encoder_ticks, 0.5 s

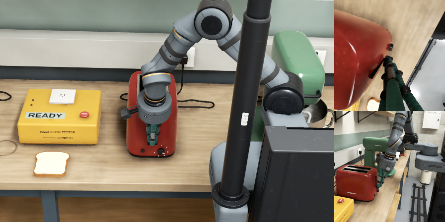R joints -1 -78 39 113 -41 33 129, 366 343 960, 27 0 -96, -48 -87 -13, 2. Torso joints 855. Camera -1022 392 2031, 82 -5 -57, -3 -100 5
2041,1165,2491,3334,1579,2427,3511,2,855

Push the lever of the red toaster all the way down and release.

2040,1157,2500,3333,1579,2423,3522,0,855
